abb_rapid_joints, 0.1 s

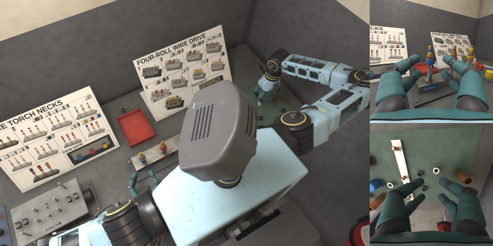R joints 61 93 -84 107 -95 68 -72, 364 -462 98, 0 1 -100, -4 -100 -1, 27, tips 18 -21 131, 19 22 131, -19 21 131, -19 -21 131. L joints 30 56 -121 112 -101 -91 -141, 290 150 120, 90 -38 22, -39 -92 0, 42, tips 19 29 131, 19 -30 132, -19 -29 131, -19 29 131. Torso joints 776. Base. Camera -88 165 1079, 45 -23 -86, -49 -87 -2
T_ROB_R: MoveAbsJ [60.8,92.7,-83.5,107.2,-95.5,67.7,-72.2], vmax, fine, tool0;
T_ROB_R: g_MoveTo 26.8;
T_ROB_R: Set_thumb [18.5,-21.3,131.1];
T_ROB_R: Set_index [18.6,21.7,130.9];
T_ROB_R: Set_middle [-18.6,21.5,131.0];
T_ROB_R: Set_ring [-18.6,-21.2,130.8];
T_ROB_L: MoveAbsJ [29.5,56.0,-120.7,112.5,-101.3,-91.0,-140.9], vmax, fine, tool0;
T_ROB_L: g_MoveTo 42.2;
T_ROB_L: Set_thumb [18.6,28.8,131.1];
T_ROB_L: Set_index [18.6,-29.6,131.5];
T_ROB_L: Set_middle [-18.6,-28.6,131.4];
T_ROB_L: Set_ring [-18.6,28.9,131.1];
Set_torso [776.1];
Set_base [0.0,0.0,0.0];

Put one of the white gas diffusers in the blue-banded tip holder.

T_ROB_R: MoveAbsJ [57.4,89.8,-86.1,101.5,-96.6,61.6,-75.2], vmax, fine, tool0;
T_ROB_R: g_MoveTo 27.2;
T_ROB_R: Set_thumb [18.9,-21.4,131.0];
T_ROB_R: Set_index [18.6,22.4,130.9];
T_ROB_R: Set_ring [-18.6,-20.5,130.9];
T_ROB_L: g_MoveTo 41.9;
T_ROB_L: Set_index [18.6,-29.2,131.5];
T_ROB_L: Set_middle [-18.6,-28.4,131.1];
T_ROB_L: Set_ring [-18.6,29.2,131.1];
Set_base [-0.1,0.0,0.0];
